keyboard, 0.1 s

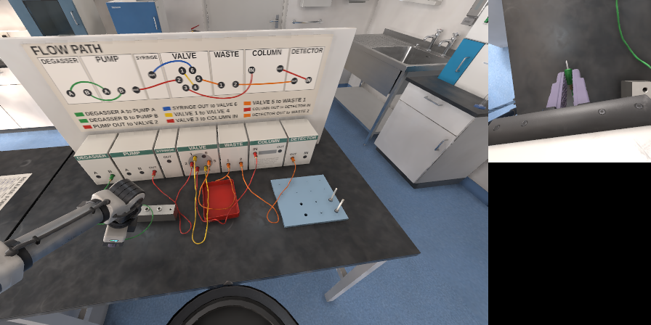R -399 588 267, -49 87 -11, -22 0 97, 11. Base. Head -8 44. Camera 660, 0 69 72, 100 0 0

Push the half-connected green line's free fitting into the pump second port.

> x11
